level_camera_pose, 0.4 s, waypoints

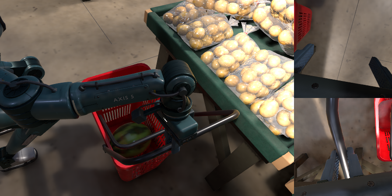R 122 506 235, 14 97 -22, -45 26 85, 18. L -320 432 975, 0 100 0, -51 0 86, 110. Camera 1271, 9 79 60, 99 -11 0
R531627309514597478455526585018 L420608494500600500449500586110

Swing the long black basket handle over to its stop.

R531628307514597478455526585014
